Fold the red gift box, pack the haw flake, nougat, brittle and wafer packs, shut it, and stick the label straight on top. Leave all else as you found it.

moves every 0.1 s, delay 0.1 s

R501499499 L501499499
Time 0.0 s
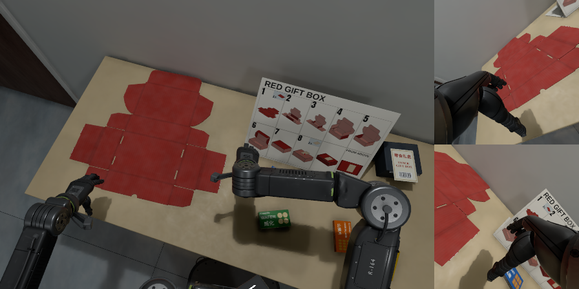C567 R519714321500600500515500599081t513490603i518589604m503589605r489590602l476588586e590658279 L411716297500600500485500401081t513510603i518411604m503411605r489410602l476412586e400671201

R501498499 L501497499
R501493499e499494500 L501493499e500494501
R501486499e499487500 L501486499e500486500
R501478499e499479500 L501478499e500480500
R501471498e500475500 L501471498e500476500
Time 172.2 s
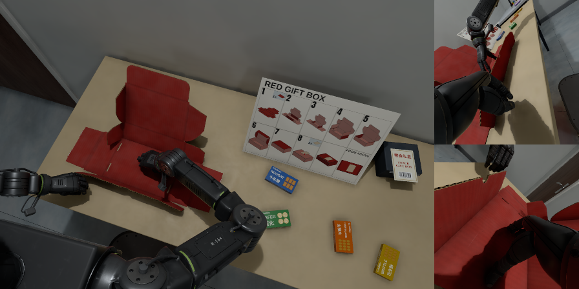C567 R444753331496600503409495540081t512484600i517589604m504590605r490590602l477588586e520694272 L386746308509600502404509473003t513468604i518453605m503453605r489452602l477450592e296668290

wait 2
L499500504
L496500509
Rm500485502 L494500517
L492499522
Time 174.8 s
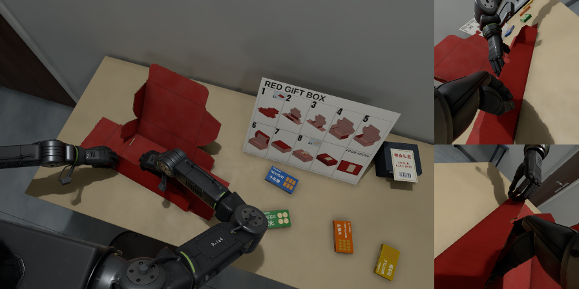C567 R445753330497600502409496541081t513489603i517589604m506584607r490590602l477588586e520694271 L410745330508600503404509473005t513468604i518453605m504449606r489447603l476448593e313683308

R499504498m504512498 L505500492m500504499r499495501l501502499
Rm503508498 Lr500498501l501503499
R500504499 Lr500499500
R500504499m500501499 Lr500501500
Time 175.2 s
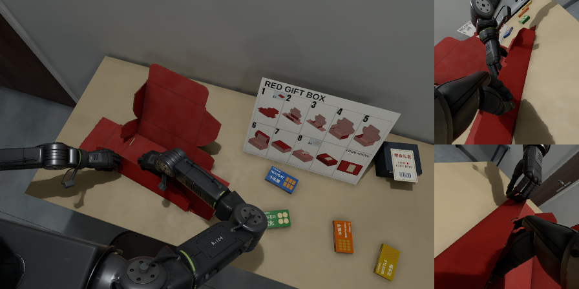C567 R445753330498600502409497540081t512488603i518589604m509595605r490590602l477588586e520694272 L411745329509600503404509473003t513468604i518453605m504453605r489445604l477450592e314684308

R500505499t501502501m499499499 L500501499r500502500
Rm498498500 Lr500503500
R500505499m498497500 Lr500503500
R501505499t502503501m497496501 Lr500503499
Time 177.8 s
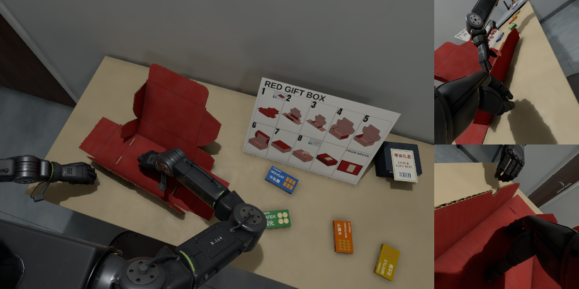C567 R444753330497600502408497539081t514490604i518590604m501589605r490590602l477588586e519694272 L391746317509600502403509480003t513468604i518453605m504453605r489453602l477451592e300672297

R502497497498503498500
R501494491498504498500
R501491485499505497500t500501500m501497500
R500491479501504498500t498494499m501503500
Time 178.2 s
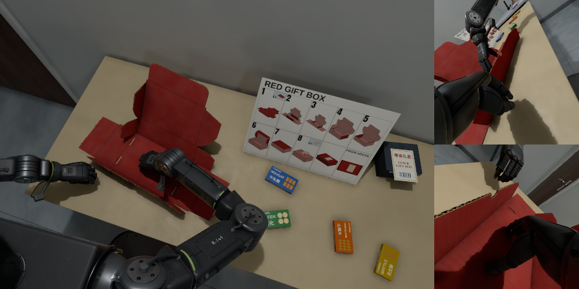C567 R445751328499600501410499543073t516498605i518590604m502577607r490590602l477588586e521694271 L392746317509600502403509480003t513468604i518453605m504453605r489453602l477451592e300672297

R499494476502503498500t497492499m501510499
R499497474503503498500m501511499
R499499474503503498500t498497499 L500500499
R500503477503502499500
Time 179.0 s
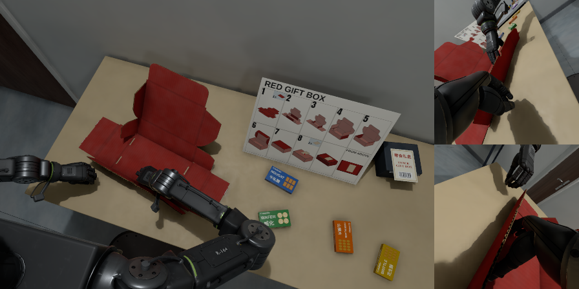C567 R444752315503600505412500547081t512490603i518590604m503589606r490590602l477588586e524696261 L391746317509600502403509480003t513468604i518453605m504453605r489453602l477451592e300672297

R500503498
hold
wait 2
R500502499m500500499
R500506499
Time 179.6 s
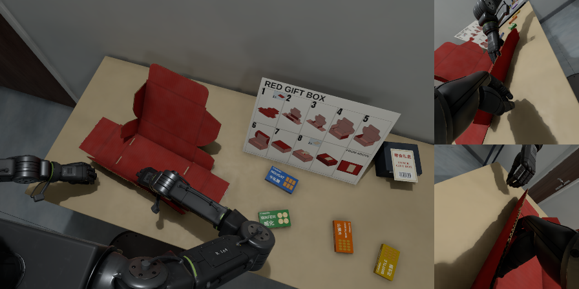C567 R444753315503600505412500547081t512490603i518590604m503589605r490590602l477588586e524696261 L391746317509600502403509480003t513468604i518453605m504453605r489453602l477451592e300672297

R500509499
R500509499
Rm501501501
R501506499t501500500i500499500m501501502
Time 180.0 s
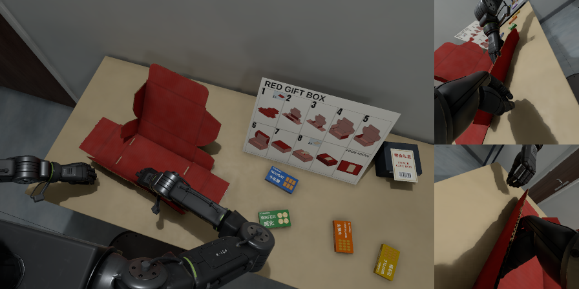C567 R444753315502600507412498547081t512489603i518590604m503589603r490590602l477588586e524696261 L392746317509600502403509480003t513468604i518453605m504453605r489453602l477451592e300672297

hold
R501507499
Rt501501500m502501502
Rm502501503
R500506499
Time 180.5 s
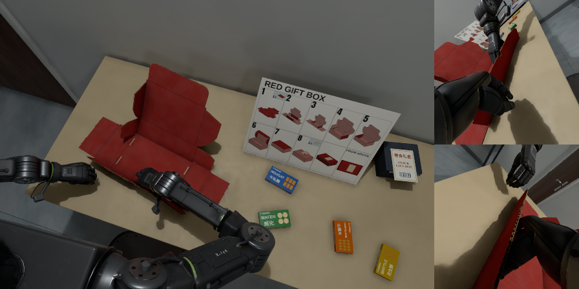C567 R444753315501600507412498547081t512489603i518589604m503589604r490590602l477588586e524696261 L392746317509600502403509480003t513468604i518453605m504453605r489453602l477451592e300672297

Rt501501501
R500507499
hold
Rt501501500m501502501
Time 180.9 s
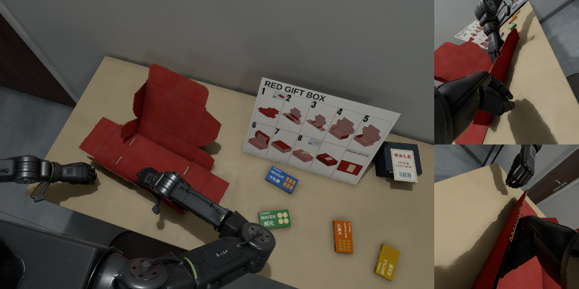C567 R444753315501600507412497547081t513489603i518589604m503589606r490590602l477588586e524696260 L392746317509600502403509480003t513468604i518453605m504453605r489453602l477451592e300672297

hold
Rt501502500
hold
hold
Rt501503501
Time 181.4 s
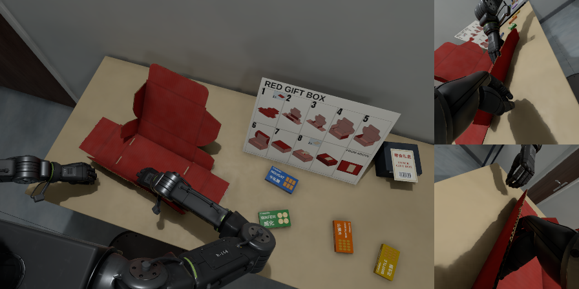C567 R445753315501600507412497547081t513490603i518589604m503590606r490590602l477588586e524696260 L392746317509600502403509480003t513468604i518453605m504453605r489453602l477451592e300672297

L499500501
Rt501504501 L498500505
R500506499 L496500511
Rm501502500 L495500517
L494499521
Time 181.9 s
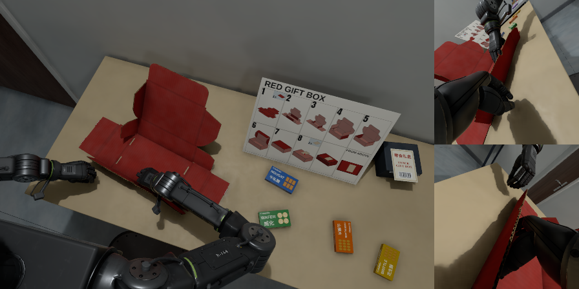C567 R445753315501600507412498547081t513491603i518589604m503590606r490590602l477588586e524696260 L391746320509600502403509480003t513468604i518453605m504453605r489453602l477451592e300671298

Rt501502500 L495499524500501500500
L497499524
Rm501501501 L501499525
L503499524
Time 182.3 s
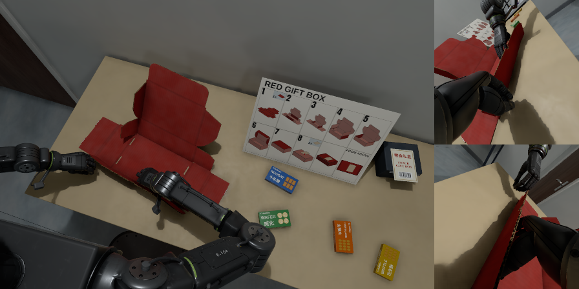C567 R445753315502600507412498547081t513491603i518589604m503591605r490590602l477588586e524696261 L390745328509600502402509481003t513468604i518453605m504453605r489453602l477451592e302670300

Rt501503500 L506498524
Rt501503501m501500501 L507498523
L509498521r500499500
L509499517
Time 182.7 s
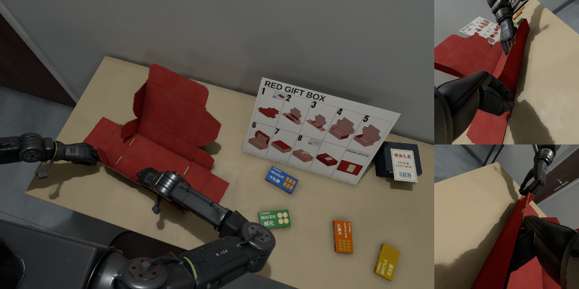C567 R445753315501600506412498547081t513491603i518589604m504590605r490590602l477588586e524696261 L392745336509600502402509481003t513468604i518453605m504453605r489453602l477451592e305671304

L508499512
L506499508
Lm499499500
R499507499
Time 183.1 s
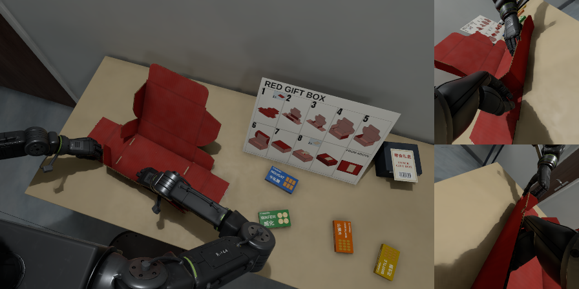C567 R445753315501600506412498547081t513491603i518589604m504590605r490590602l477588586e524696261 L394745339509600502402509481003t513468604i518453605m504454605r489452602l477451592e307673306

Rt501502500
hold
Lm500498500
Lm500498501
Rm501500502
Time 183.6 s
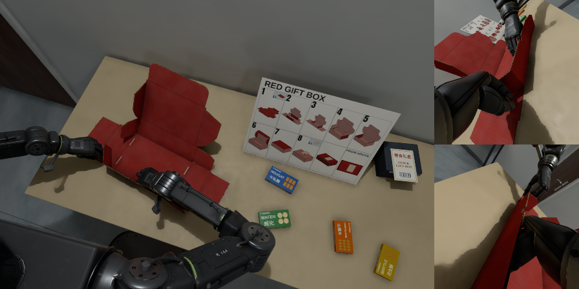C567 R445753315501600507412498547081t513491603i518589604m504590605r490590602l477588586e524696261 L394745339509600502402509480003t513468604i518453605m503453605r489452602l477451592e307673307

Rt500503501
hold
Rm500500501
Lm501499500
Rt500503500m500501501 Lm501500500
hold
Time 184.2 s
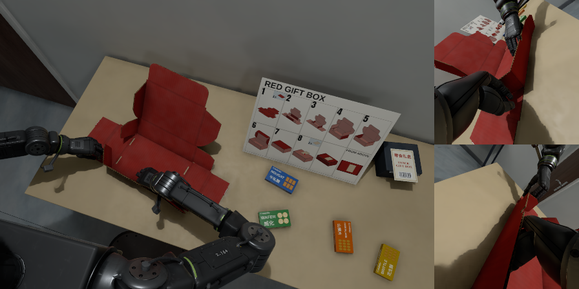C567 R444753315501600507412498547081t513491603i518589604m503589605r490590602l477588586e524696261 L394745339509600502402509480004t513468604i518453605m503452605r489452602l477451592e307673306

Rm501501501
R500506499
L501500500
L503499502
Rm501501501 L506499505m499499500
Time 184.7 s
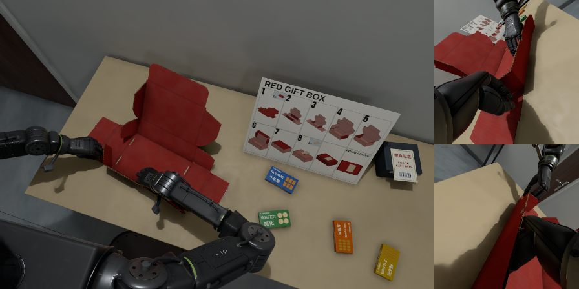C567 R444753315501600507412498547081t513492603i518589604m503590605r490590602l477588586e524696261 L394745340509600502402509480003t513468604i518453605m504453605r489452602l477451592e307673307

L511498508
L516498511
L521498511
L523497508
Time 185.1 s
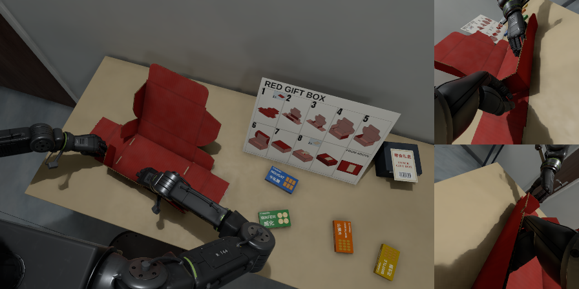C567 R444753315501600507412498547081t513492603i518589604m503590605r490590602l477588586e524696261 L399744343509600502402509481003t513468604i518453605m503453605r489452602l477451592e310675310

L524498502
L523498496i500500501m500501500
L522499491
L521500486
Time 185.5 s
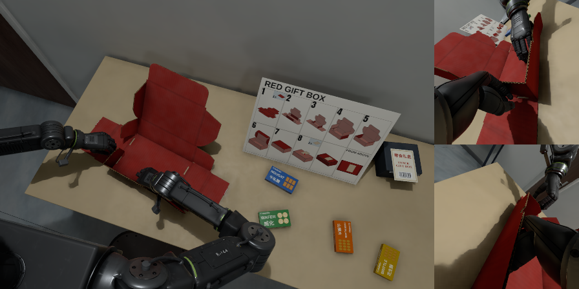C567 R444753315501600507412498547081t513492603i518589604m503590605r490590602l477588586e524696261 L407744343509600502402509480003t513468604i518453606m503453605r489452602l477451592e315678313

L520501483
L518502482
L516502482
L512502484
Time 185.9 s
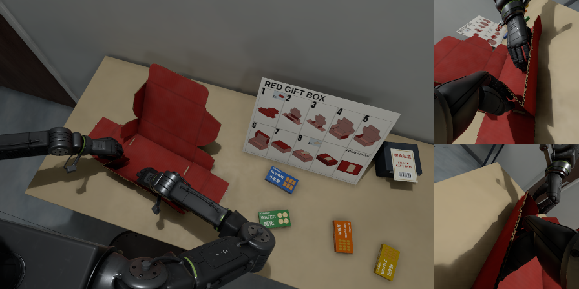C567 R444753315501600507412498547081t513492603i518589604m503590605r490590602l477588586e524696261 L413744337509600502402509480003t513468604i518453606m503453605r489452602l477451592e318682314

L509502486
L506502489i500499500
L504501493
hold
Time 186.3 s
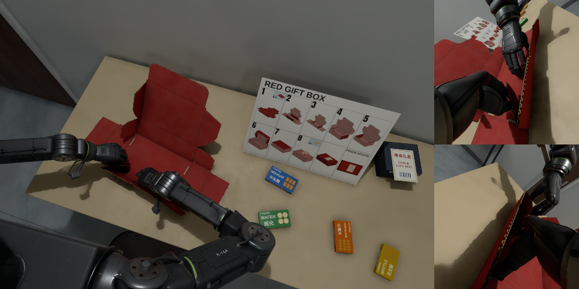C567 R444753315501600507412498547081t513492603i518589604m503590605r490590602l477588586e524696261 L416745333509600502402509480003t513468604i517453605m503453605r489452602l477451592e319685313

hold
Li501499500
hold
hold
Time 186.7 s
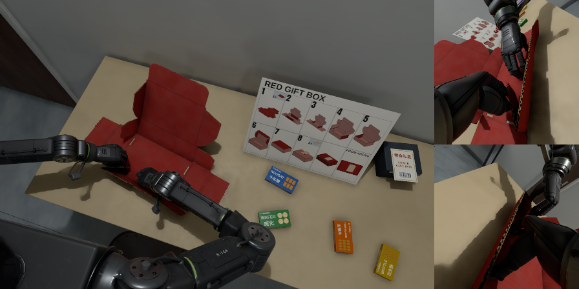C567 R444753315501600507412498547081t513492603i518589604m503590605r490590602l477588586e524696261 L416745333509600502402509480003t513468604i518453605m503453605r489452602l477451592e319685313

Li500499500
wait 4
Rt501501500
hold
hold
Li499500500
hold
hold
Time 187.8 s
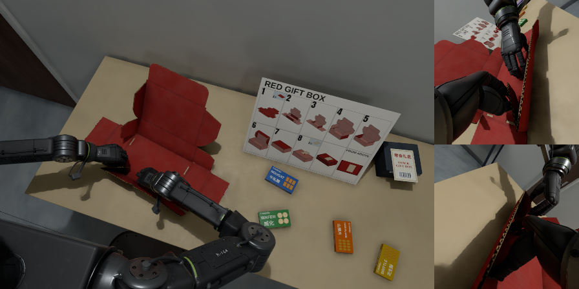C567 R444753315501600507412498547081t513492602i518589604m503590605r490590602l477588586e524696261 L416745333509600502402509480003t513468604i517453605m503453605r489452602l477451592e319685313

hold
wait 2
Li501500501
hold
hold
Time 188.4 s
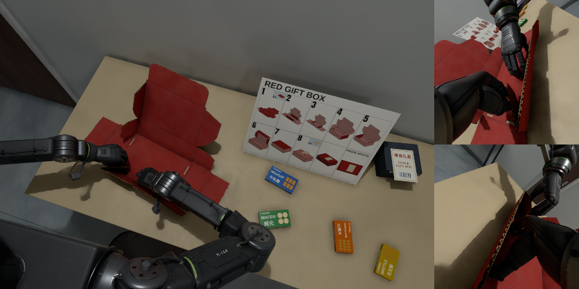C567 R444753315501600507412498547081t513492602i518589604m503590605r490590602l477588586e524696261 L416745333509600502402509480003t513468604i518453606m503453605r489452602l477451592e319685313

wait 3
Li500500499
hold
hold
Li500499500
hold
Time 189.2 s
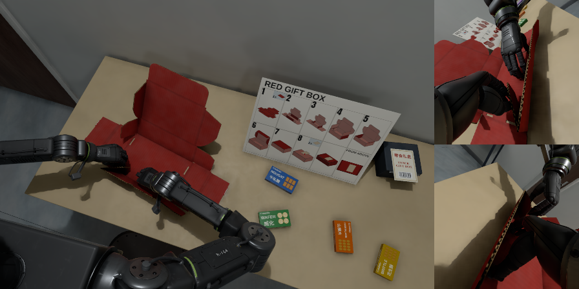C567 R444753315501600507412498547081t513492602i518589604m503590605r490590602l477588586e524696261 L416745333509600502402509480003t513468604i518453605m503453605r489452602l477451592e319685313

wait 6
L495499506
L491498513e497489505
L483495523500501500500i500501500
Rm501500501 L478492529500503500500
L473487531500506500500
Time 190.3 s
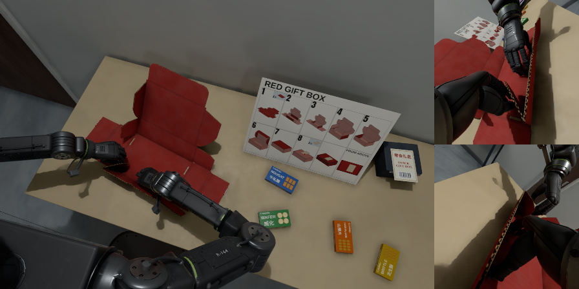C567 R444753315501600507412498547081t513492602i518589604m503590605r490590602l477588586e524696261 L413744338509600502402509481003t513468604i518453605m503453605r489452602l477451592e317680315

L472483528500510500500
L480479522500514499500
R500507499 L489478516500518498500
L498477511500519498500
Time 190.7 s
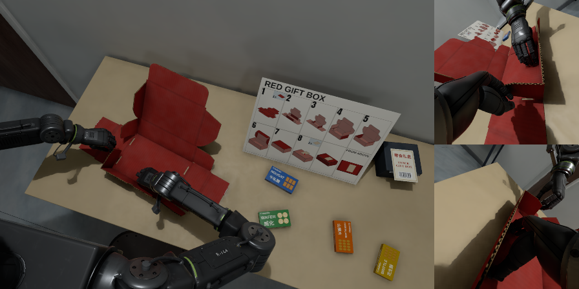C567 R444753315501600507412498547081t513492602i518589604m503590605r490590602l477588586e524696261 L405738347509600501401509493003t513468604i518453605m503453605r489452602l477451592e315673316

L503477509500520498500
L506478507499520497500
L508479506499520497500
L509483507499520497500
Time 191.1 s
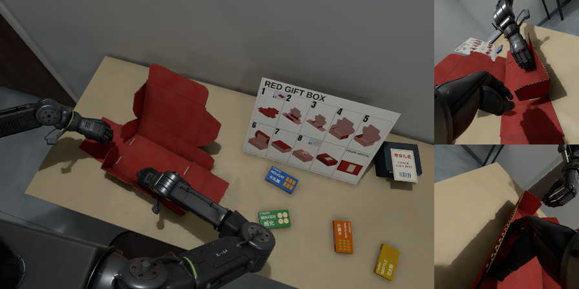C567 R444753315501600507412498547081t513492602i518589604m503590605r490590602l477588586e524696261 L406731350512599498402512516003t513468604i518453605m503453605r489452602l477451592e318673319

L511486507500520498500
L513491506500518498500
L513494506500515499500
L511498505499512499500
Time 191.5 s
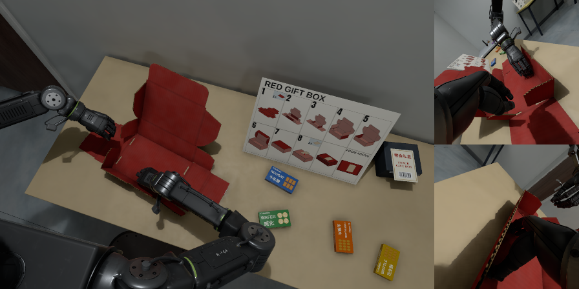C567 R444753315501600507412498547081t513492602i518589604m503590605r490590602l477588586e524696261 L410726352514599495409515538003t513468604i518453605m503453605r489452602l477451592e325674324

L508499504499509500500
L505499502500505500500
hold
hold
